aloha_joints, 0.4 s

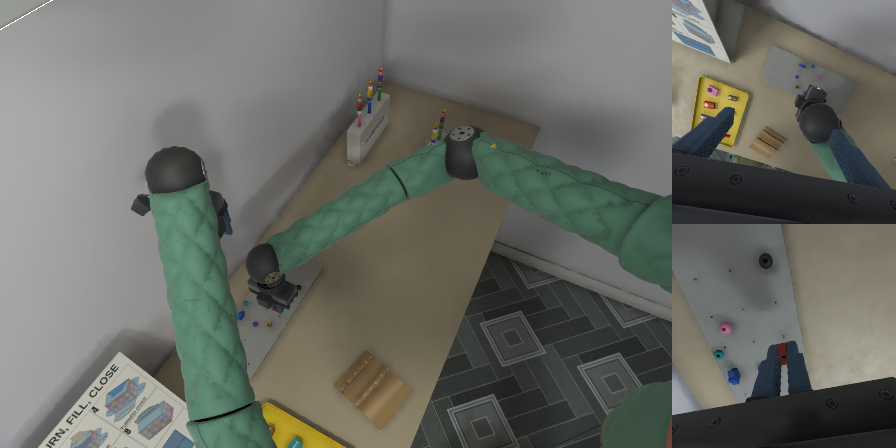R joints 68 40 -89 85 73 -75 -35, 842 -240 67, 0 0 -100, -99 14 0, 9. L joints 71 0 -51 70 56 -116 55, 889 -150 421, 0 0 -100, 0 -100 0, 110. Torso joints 834. Base. Camera 501 207 1123, 22 -56 -80, -94 -33 -2
[1.248, -0.002, -0.897, 1.230, 0.970, -2.033, 0.968, 1.00, 1.184, 0.703, -1.552, 1.490, 1.277, -1.314, -0.608, 0.08, 0.834, 0.000, 0.000, 0.000]

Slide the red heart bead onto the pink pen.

[1.247, -0.002, -0.897, 1.230, 0.970, -2.033, 0.969, 1.00, 1.194, 0.836, -1.558, 1.588, 1.294, -1.305, -0.641, 0.07, 0.834, 0.000, 0.000, -0.001]
